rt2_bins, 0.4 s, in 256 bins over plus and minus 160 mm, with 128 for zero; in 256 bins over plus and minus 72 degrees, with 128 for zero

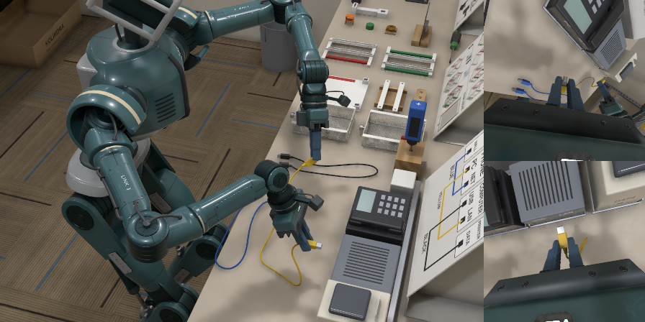R 532 -212 109, 41 5 -91, 2 -100 -5, 15. L 491 35 172, 19 -46 -87, 38 -78 50, 12. Base. Camera 753 -1365 1293, -24 74 -63, 95 31 0

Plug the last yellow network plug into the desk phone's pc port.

0 138 122 93 125 127 126 255 135 129 155 109 118 95 255 128 128 128
